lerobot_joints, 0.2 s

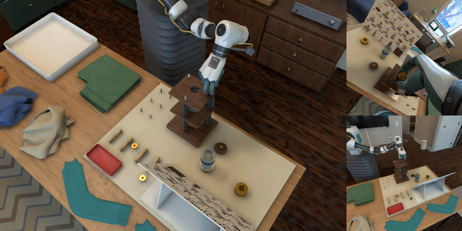R joints 53 -15 64 -46 -101 60, 615 -190 288, 0 1 -100, 43 -90 -1, 28, tips 15 25 124, 24 68 125, 6 68 125, -9 41 57, -22 41 52. Torso joints 417. Base. Camera 1193 -683 1199, -50 27 -83, 51 86 -3
{"j1.pos": 52.9, "j2.pos": -15.4, "j3.pos": 63.6, "j4.pos": -45.8, "j5.pos": -101.4, "j6.pos": 60.4, "grip.pos": 30, "thumb_x.pos": 14.7, "thumb_y.pos": 24.7, "thumb_z.pos": 124.1, "index_x.pos": 24.3, "index_y.pos": 68.1, "index_z.pos": 125.4, "middle_x.pos": 5.5, "middle_y.pos": 68.2, "middle_z.pos": 125.4, "ring_x.pos": -9.0, "ring_y.pos": 41.4, "ring_z.pos": 56.8, "little_x.pos": -21.9, "little_y.pos": 40.8, "little_z.pos": 52.0, "t1.pos": 416.8, "forward.pos": 0.0, "left.pos": 0.0, "turn_left.pos": 0.0}

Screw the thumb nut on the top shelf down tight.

{"j1.pos": 47.2, "j2.pos": -13.6, "j3.pos": 77.8, "j4.pos": -34.4, "j5.pos": -95.2, "j6.pos": 33.0, "grip.pos": 31, "thumb_x.pos": 15.0, "thumb_y.pos": 23.7, "thumb_z.pos": 124.2, "index_x.pos": 24.3, "index_y.pos": 68.9, "index_z.pos": 125.4, "middle_x.pos": 5.5, "middle_y.pos": 68.9, "middle_z.pos": 125.4, "ring_x.pos": -10.0, "ring_y.pos": 41.4, "ring_z.pos": 59.8, "little_x.pos": -20.9, "little_y.pos": 39.8, "little_z.pos": 54.0, "t1.pos": 416.9, "forward.pos": -0.1, "left.pos": 0.0, "turn_left.pos": 0.0}
